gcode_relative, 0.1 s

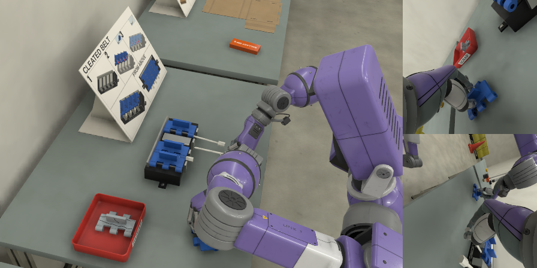R 461 -195 879, 57 6 -82, -11 99 0, 1, tips 15 35 124, 16 59 125, 7 44 65, -9 34 65. L 455 75 855, -20 39 -90, -88 -47 0, 12, tips 15 -32 124, 24 -59 125, 7 -61 125, -10 -40 66. Base. Camera 322 687 1818, 19 -69 -70, -94 -33 7

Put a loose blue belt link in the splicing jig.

T1 G91 G1 X0.0 Y0.0 Z0.0 A0.0 B0.0 C0.0 S0.0
T2 G91 G1 X0.0 Y0.0 Z0.0 A0.0 B0.0 C0.0 S5.7
T2 M100 (index) 0.0 1.5 0.2
T2 M100 (middle) 0.0 1.3 0.0
